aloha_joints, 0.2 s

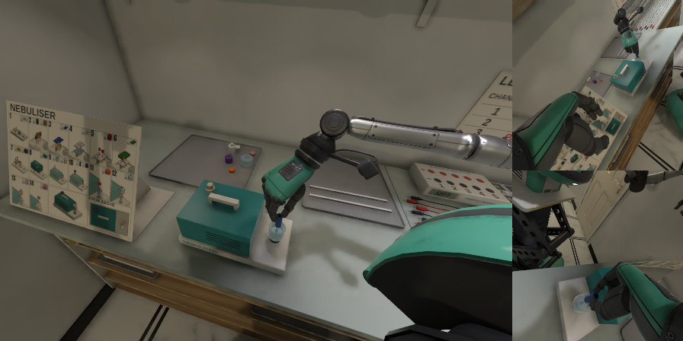R joints 53 95 -49 128 123 -66 -63, 328 -250 956, 0 -1 -100, 1 100 -1, 3, tips 14 34 124, 16 59 125, 7 45 63, -10 42 56, -22 41 51. L joints 86 43 -36 88 99 -104 -25, 494 194 1178, -2 1 -100, -31 95 1, 38, tips 15 -20 124, 24 -73 125, 6 -73 125, -10 -40 66, -22 -39 59. Torso joints 245. Base. Head -31 33. Camera 131 -45 1308, 65 -43 -63, -50 -86 6
[1.506, 0.757, -0.629, 1.538, 1.722, -1.817, -0.433, 0.39, 0.015, -0.020, 0.124, 0.024, -0.073, 0.125, 0.006, -0.073, 0.125, -0.010, -0.040, 0.066, -0.022, -0.039, 0.059, 0.918, 1.664, -0.857, 2.242, 2.148, -1.146, -1.103, 0.03, 0.014, 0.034, 0.124, 0.016, 0.059, 0.125, 0.007, 0.045, 0.063, -0.010, 0.042, 0.056, -0.022, 0.041, 0.051, 0.245, 0.000, 0.000, 0.000, -0.533, 0.579]

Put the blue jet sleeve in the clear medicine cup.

[1.506, 0.756, -0.629, 1.537, 1.722, -1.817, -0.432, 0.40, 0.016, -0.020, 0.124, 0.024, -0.073, 0.125, 0.006, -0.073, 0.125, -0.010, -0.040, 0.066, -0.021, -0.039, 0.059, 0.915, 1.663, -0.863, 2.226, 2.167, -1.148, -1.123, 0.00, 0.016, 0.043, 0.122, 0.017, 0.050, 0.122, 0.007, 0.045, 0.063, -0.011, 0.042, 0.056, -0.021, 0.041, 0.051, 0.245, 0.000, 0.000, 0.000, -0.533, 0.579]
